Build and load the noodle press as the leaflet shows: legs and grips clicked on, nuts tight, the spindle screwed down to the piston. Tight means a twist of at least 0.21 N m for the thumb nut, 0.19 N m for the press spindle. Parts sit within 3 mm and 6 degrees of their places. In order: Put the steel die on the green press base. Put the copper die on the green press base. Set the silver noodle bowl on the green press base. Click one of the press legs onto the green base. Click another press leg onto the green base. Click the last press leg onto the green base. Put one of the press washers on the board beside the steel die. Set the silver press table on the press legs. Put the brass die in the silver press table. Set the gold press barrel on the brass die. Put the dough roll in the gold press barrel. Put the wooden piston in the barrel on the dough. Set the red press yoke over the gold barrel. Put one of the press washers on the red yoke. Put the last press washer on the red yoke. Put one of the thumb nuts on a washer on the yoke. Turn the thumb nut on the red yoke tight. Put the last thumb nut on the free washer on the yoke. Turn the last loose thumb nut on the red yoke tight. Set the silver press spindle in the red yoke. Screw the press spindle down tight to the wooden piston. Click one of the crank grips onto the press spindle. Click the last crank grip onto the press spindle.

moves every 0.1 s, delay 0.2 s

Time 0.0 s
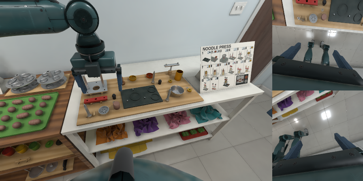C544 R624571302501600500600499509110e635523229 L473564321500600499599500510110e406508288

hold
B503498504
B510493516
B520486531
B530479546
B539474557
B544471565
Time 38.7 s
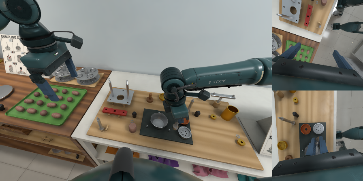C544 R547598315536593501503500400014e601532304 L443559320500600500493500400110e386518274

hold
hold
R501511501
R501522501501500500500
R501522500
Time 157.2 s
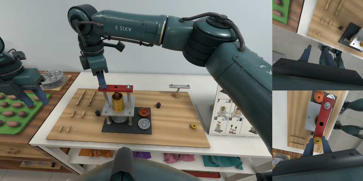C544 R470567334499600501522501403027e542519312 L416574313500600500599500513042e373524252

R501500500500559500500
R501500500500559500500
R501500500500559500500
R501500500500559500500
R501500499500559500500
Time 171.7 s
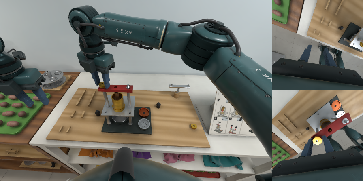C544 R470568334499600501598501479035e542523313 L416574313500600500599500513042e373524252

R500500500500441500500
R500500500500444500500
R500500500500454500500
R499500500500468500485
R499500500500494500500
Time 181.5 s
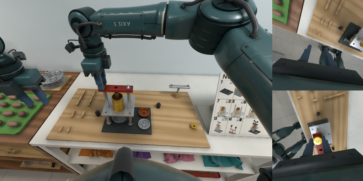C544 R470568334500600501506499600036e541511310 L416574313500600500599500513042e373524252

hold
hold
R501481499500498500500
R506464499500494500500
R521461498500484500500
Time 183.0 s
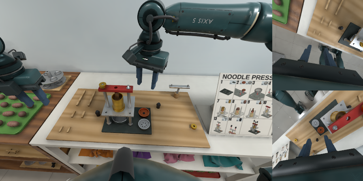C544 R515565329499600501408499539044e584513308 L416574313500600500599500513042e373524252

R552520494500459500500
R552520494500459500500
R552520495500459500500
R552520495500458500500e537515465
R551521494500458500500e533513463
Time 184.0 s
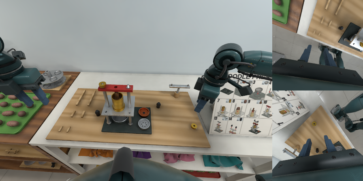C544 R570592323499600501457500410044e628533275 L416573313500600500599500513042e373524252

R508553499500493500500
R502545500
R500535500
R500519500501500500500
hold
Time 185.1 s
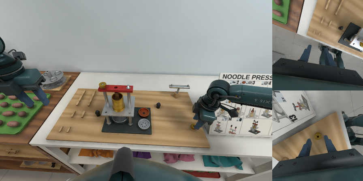C544 R575619323499600501470500405044e628540275 L416574313500600500599500513042e373524252

R500519500
R500515500
R500509500
hold
hold
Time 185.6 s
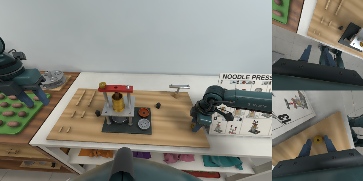C544 R575627323500600501470501405044e627542277 L416574313500600500599500513042e373524252

R500500500500500500476
hold
hold
hold
hold
hold
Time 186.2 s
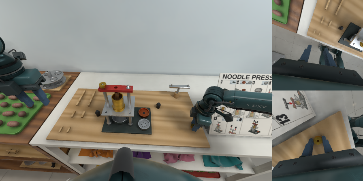C544 R575627323500600501470501405027e627542277 L416574313500600500599500513042e373524252

R500499500
R500493500500500500490
R500487500
R500486500
R500488500
R500492500
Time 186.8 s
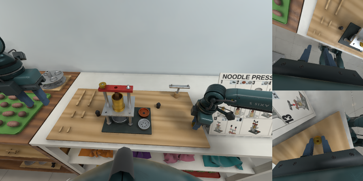C544 R575623323500600501470501405027e627541276 L416574313500600500599500513042e373524252

hold
hold
hold
R486489502500486500500
R472478504500472500500
R464470505500464500500
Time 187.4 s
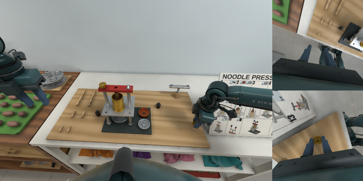C544 R575620323500600501472501404027e627541276 L416574313500600500599500513042e373524252

R462468505499461500500e483488527
R461467505499459500500
R461467505499459500500
R460468505500459500500
R460468506500459500500
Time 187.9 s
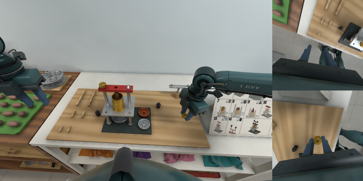C544 R555604325500600500541500409027e617535290 L416574313500600500599500513042e373524252

R460467505500459500500
R460467505499459500500e470483523
R461468505499459500500e468482521
R461468506500459501500e466483519
R460467506500459501500
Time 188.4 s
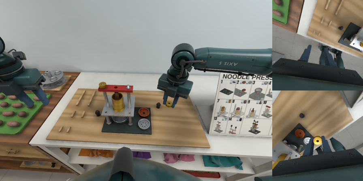C544 R533586328501600500593499463027e601527303 L416574313500600500599500513042e373524252

R460467505500459500500
R460468505500458500500
R460467505500458501500
R461468506500459501500
R462469505501461501500
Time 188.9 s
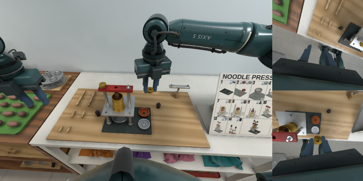C544 R512568331500600501592499539027e581520311 L416574313500600500599500513042e373524252

R468476504501467500500
R477484503500476500500
R488493502500487501500
hold
hold
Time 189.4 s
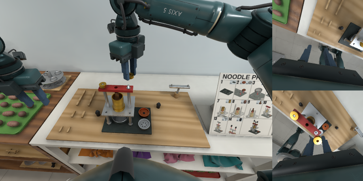C544 R496556333500600501555500583027e566516313 L416574313500600500599500513042e373524252

hold
R500511499
R499522498
R499523498e501508502
R500518499e501504501
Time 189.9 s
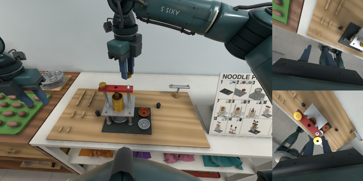C544 R495559333499600501554500584027e567518314 L416574314500600500599500513042e373524252

R500514500
R501511500
R500506500
R500502500
hold
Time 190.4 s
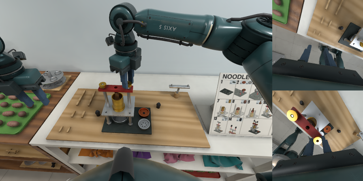C544 R495567333499600501554500584027e567521314 L416574313500600500599500513042e373524252

hold
R500501500500512500500
R500501500500526500500
R500501500500540500500
R500501501500551500500
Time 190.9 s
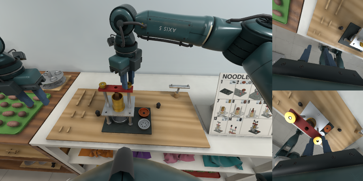C544 R495567333499600501568500573027e567520314 L416574313500600500599500513042e373524252

R500501501500557500500
R501501501500558500500
R501501500500558500500e500491498
R501501500500558500500
R501501500500558500500
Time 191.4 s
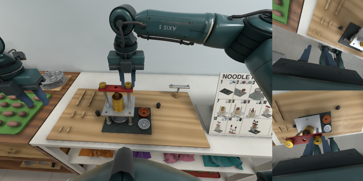C544 R495567333499600501598501480027e567517314 L416574314500600500599500513042e373524252

R501501500500558500500
R501501500500558500500
R501501500500558500500e500490497
R501501500500558500500
R501501500500557500500
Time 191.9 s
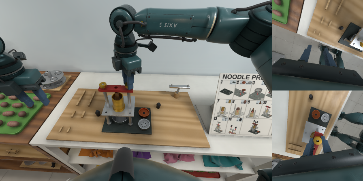C544 R495567333499600501529501404027e567513312 L416574313500600500599500513042e373524252

R501501500500558500500
R501501499500558500500e499489496
R501501499500558500500
R501501499500558500500
R501501499499557500500
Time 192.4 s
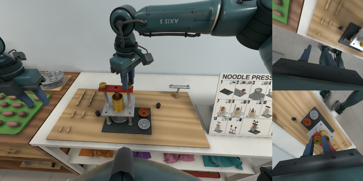C544 R495567332499600501430500429027e567508310 L416574313500600500599500513042e373524252

R500501499499557500500e496488495
R500501499499558500500
R500501499500558500500
R500501500500558500500
R500501500500558500500
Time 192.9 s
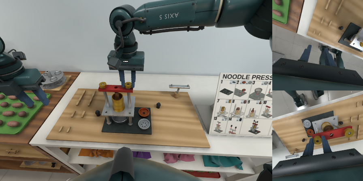C544 R495567332499600501404499528027e565502308 L416574313500600500599500513042e373524252

R500501500500558500500e493485492
R500501500500556500500
R500501500500546500500
R500501500500531500514
R500501500500506500508
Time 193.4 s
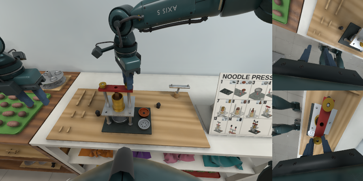C544 R495567333499600501472499596027e562495304 L416574314500600500599500513042e373524252

R500501500500482500500
R500500500500462500500
R501500500500450500500
R500500500500445500500
R500500500500444500500
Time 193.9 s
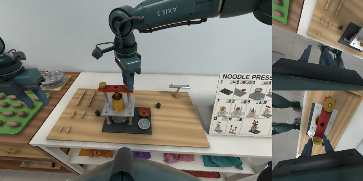C544 R495568332499600501439499579035e564498306 L416574313500600500599500513042e373524252

R500500500500444500500
R500500500500444500500e504511505
R500500500500444500500
R500500500500444500500
R501500500500444500500
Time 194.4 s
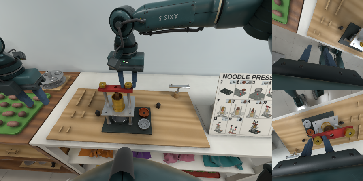C544 R495568332499600501401499487035e566504309 L416574313500600500599500513042e373524252

R501500500500444500500
R500500500500444500500e501508503
R499500500500444500500
R500500500500444500500
R500500501500444500500
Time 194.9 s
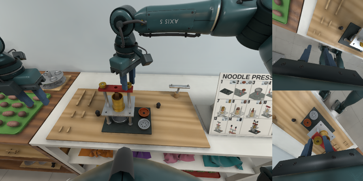C544 R495567332499600501452500412035e567509311 L416574313500600500599500513042e373524252

R500500501500444500500
R500500500500444500500e500506502
R500500500500444500500
R500500500500444500500
R500500500500444500500
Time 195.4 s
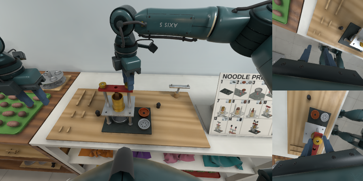C544 R495567333499600501561501421035e568515313 L416574313500600500599500513042e373524252

R500501500500444500500
R500500500500444500500
R500500500500444500500e499504501
R500500500500444500500
R500500500500446500500
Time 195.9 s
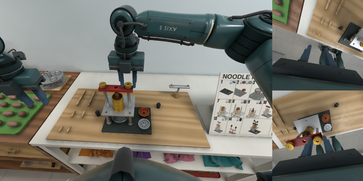C544 R495567333499600501599501512035e568519314 L416574313500600500599500513042e373524252

R500500500500456500500
R500500500501468500500
R500500500501482500500
hold
hold
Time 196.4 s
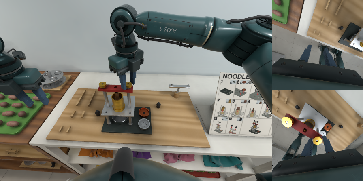C544 R495567333499600502568500574035e568521314 L416573313500600500599500513042e373524252

hold
R500500500500512500485
R500500500500525500500
R500500500500539500500e499493499
R500500500500550500500
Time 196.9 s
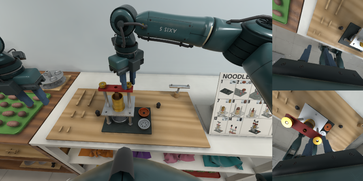C544 R495567332499600501575500566027e568521314 L416573313500600500599500513042e373524252

R500500500500555500500
R500500500499556500500
R500500500499556500490
R500500500500556500500e499492498
R500500500500557500500
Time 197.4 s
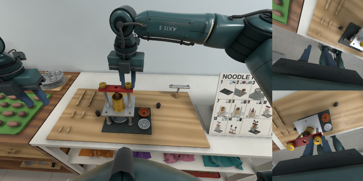C544 R495568332499600501598501478027e568518314 L416574313500600500599500513042e373524252

R501500500500557500500
R501500500500556500500
R501500500500556500500e499489497
R501500500500556500500
R501500500500556500500
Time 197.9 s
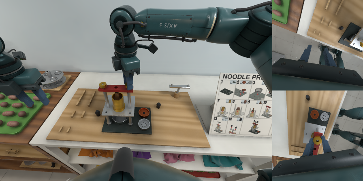C544 R495568332499600501519501402027e567513312 L416574313500600500599500513042e373524252

R501500500500556500500
R501500499500556500500
R501500499500556500500e498488496
R501500499499556500500
R501500499499556500500
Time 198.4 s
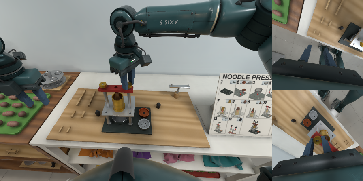C544 R495568333499600501425500434027e567508310 L416574313500600500599500513042e373524252

R500500499500556500500
R500500499500556500500
R500500499499556500500e496487494
R500500499499556500500
R500500499500556500500
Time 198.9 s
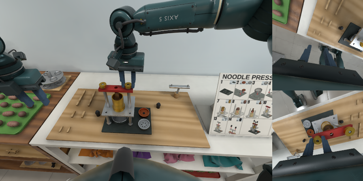C544 R495568333499600501402499521027e566504309 L416574313500600500599500513042e373524252

R500500499500556500500
R500500499500554500500
R500500500500545500500
R500500500500530500515
R500500500500506500508
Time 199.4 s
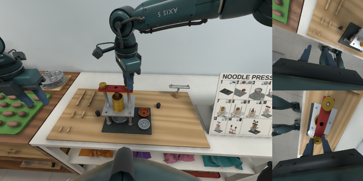C544 R495568333499600501473499596027e563496305 L416574313500600500599500513042e373524252

R500500500500482500500
R500500500500462500500
R500500500500450500500e504510505
R500501500500445500500
R500500501500444500500
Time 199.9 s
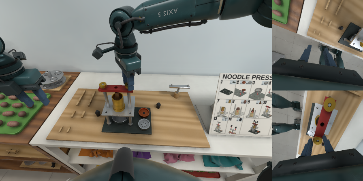C544 R495568332499600501438499579035e564498306 L416574313500600500599500513042e373524252

R500500500500444500500
R500500500500444500500
R500500500500444500500
R500500500500444500500
R500500500500444500500e502508503
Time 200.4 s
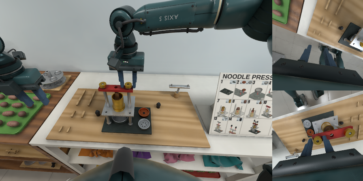C544 R495568333499600501401499487035e566505309 L416574314500600500599500513042e373524252

R500500500500444500500
R500500500500444500500
R500500500500444500500
R500500500500444500500
R500500500500444500500
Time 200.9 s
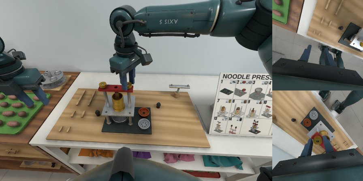C544 R495568333499600501462500408035e567511311 L416574313500600500599500513042e373524252

R500500500500444500500e500506502
R500500500500444500500
R500500500500444500500
R500501500500444500500
R500500500500444500500
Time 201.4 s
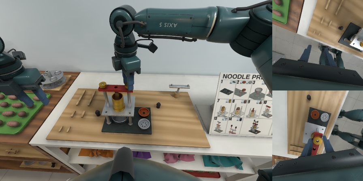C544 R495568333500600501552501415035e567514313 L416573314500600500599500513042e373524252

R500500500500444500500e501504501
R500500500500444500500
R500500500500444500500
R500500500500444500500
R500500500500446500500
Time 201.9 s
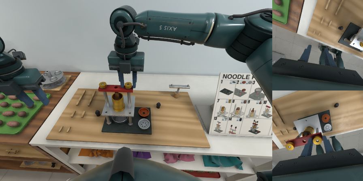C544 R495568333499600501599501512035e568519314 L416574314500600500599500513042e373524252

R500500500500455500500
R500500500500468500500
R500500500500483500500
hold
hold
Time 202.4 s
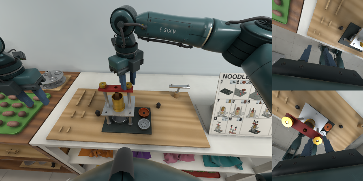C544 R495568333499600501569500573035e568521314 L416574313500600500599500513042e373524252

R500500500500511500485
R500500500500525500500
R500500500500540499500e498493499
R500500500500550499500
R500500500500555500500
